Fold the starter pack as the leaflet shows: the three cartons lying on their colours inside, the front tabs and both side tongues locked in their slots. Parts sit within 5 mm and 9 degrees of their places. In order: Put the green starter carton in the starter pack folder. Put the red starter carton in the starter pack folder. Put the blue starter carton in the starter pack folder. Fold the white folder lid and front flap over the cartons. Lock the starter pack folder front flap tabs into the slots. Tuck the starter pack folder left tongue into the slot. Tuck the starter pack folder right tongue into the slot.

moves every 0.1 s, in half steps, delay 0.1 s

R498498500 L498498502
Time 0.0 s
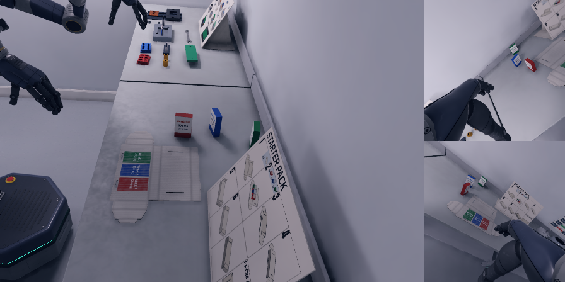C538 R396630444500600500600500496096t515488623i521606624m504606625r487607622l472604602e336644426 L434615563500600499400500505096t515512623i521394624m504394625r487393622l472396602e375626596

B502499501
L496500501 B509497502
B518495504
R504502501 B526492505
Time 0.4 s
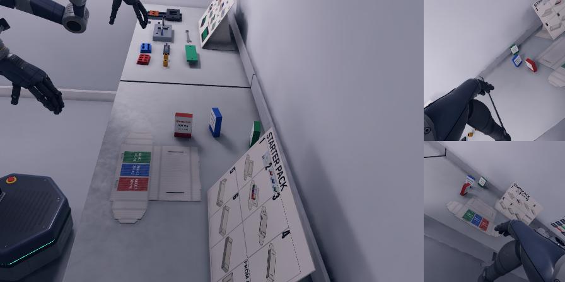C538 R398629444501600500600499497096t515488623i521606624m504606625r487607622l472604602e338644426 L435614563501600499400501505096t515512623i521394624m504394625r487393622l472396602e377626596

B533490507
B540488509
B545487510
B548486511
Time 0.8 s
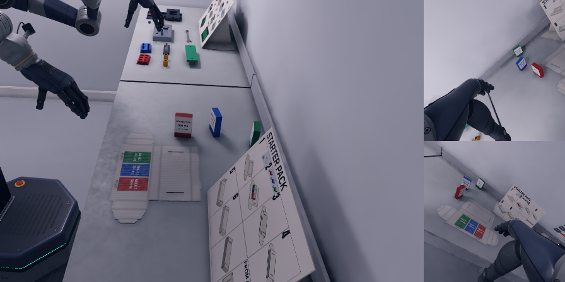C538 R417630441500600500600500499096t515488623i521606624m504606625r487607622l472604602e355644422 L451615561500600499400500502096t515512623i521394624m504394625r487393622l472396602e389626593

B551485511
B553484512
B552485512
B550485511
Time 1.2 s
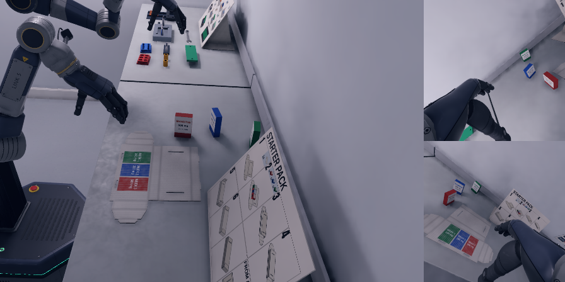C538 R442629438500600500600500503096t515488623i521606624m504606625r487607622l472604602e381644417 L472615559500600499400500499096t515512623i521394624m504394625r487393622l472396602e410626589

B547486510
L494496503 B542487510
B536489508
B530491506
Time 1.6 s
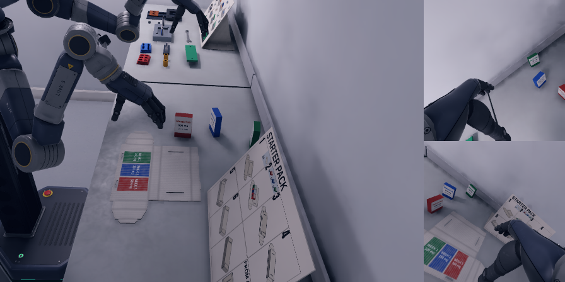C538 R465630436500600500600500506096t515488623i521606624m504606625r487607622l472604602e405644413 L492615558500600499400500495096t515512623i521394624m504394625r487393622l472396602e428626586

B522494505
B514496503
hold
hold
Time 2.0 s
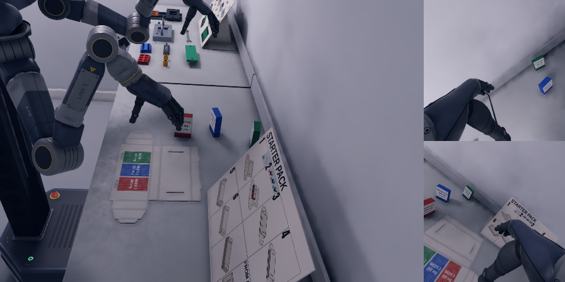C538 R475630436500600500600500507096t515488623i521606624m504606625r487607622l472604602e417644412 L500615558500600499400500494096t515512623i521394624m504394625r487393622l472396602e438626585

hold
hold
hold
hold
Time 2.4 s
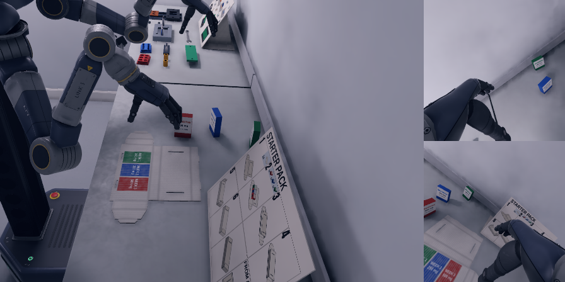C538 R474629436501600500600499507096t515488623i521606624m504606625r487607622l472604602e417644412 L499614558500600499400500494096t515512623i521394624m504394625r487393622l472396602e438626585

hold
R496498500
hold
hold
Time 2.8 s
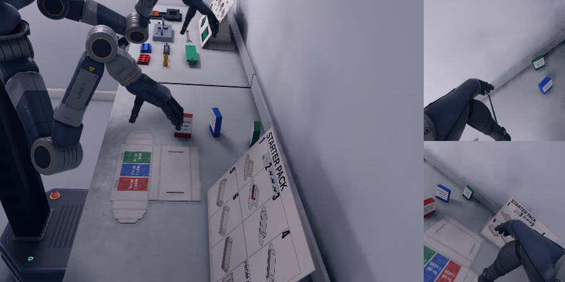C538 R474630436500600500600500507096t515488623i521606624m504606625r487607622l472604602e417644412 L499615558500600499400500494096t515512623i521394624m504394625r487393622l472396602e438626585

R498500502
R498510502e502510500 L498510502e500510500
R498524500e502526500 L498526500e500526500
R498538500e500538502 L498540500e500540500
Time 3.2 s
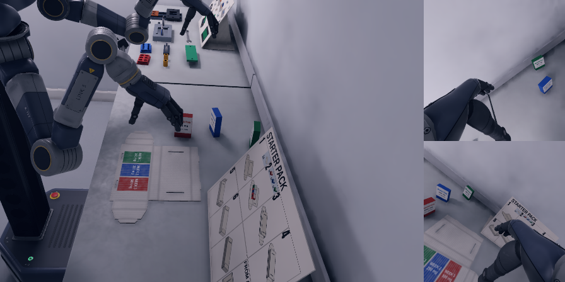C538 R474632436500600500600500507096t515488623i521606624m504606625r487607622l472604602e417645412 L499617558500600499400500494096t515512623i521394624m504394625r487393622l472396602e438627585

R498546502e496546502 L498546500e498546498
R498548502e494548503 L498548502e498548500
R496544500e498544502 L496542502e498544500
R496530500e506534499 L496530502e502534500
